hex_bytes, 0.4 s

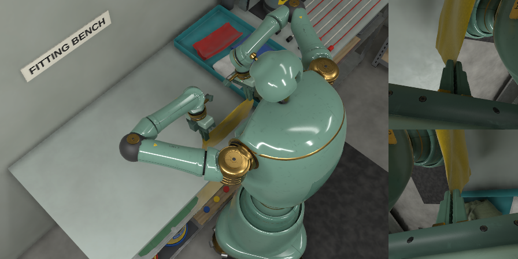R 234 1389 943, 24 94 -23, -68 33 65, 2. L 52 1391 757, 24 94 -24, 68 -34 -66, 2. Base. Camera 2330, 1 87 49, 100 -1 0

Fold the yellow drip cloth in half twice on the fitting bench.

8095A89439678097FBF557FEA6B9416978137F0F55800800800
